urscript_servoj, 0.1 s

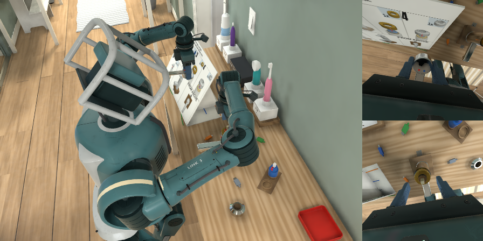R joints 103 -11 -97 74 -74 85 -100, 395 143 182, -1 -1 -100, 5 -100 1, 68. L joints -20 88 48 126 106 -115 41, 288 389 263, -1 0 -100, 6 -100 0, 44. Torso joints 432. Base. Camera 163 -657 1062, 5 70 -71, 98 -16 -9
servoj([1.8036, -0.1903, -1.6952, 1.2955, -1.2991, 1.4800, -1.7379]) # right
rq_move(97) # right
servoj([-0.3454, 1.5278, 0.8421, 2.1990, 1.8454, -1.9990, 0.7195]) # left
rq_move(153) # left
set_torso([0.432])
set_base([0.000, 0.000, 0.0000])

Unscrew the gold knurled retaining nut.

servoj([1.7661, -0.1937, -1.7269, 1.3046, -1.3321, 1.4388, -1.7281]) # right
servoj([-0.3451, 1.5274, 0.8425, 2.1985, 1.8463, -1.9996, 0.7194]) # left
rq_move(176) # left
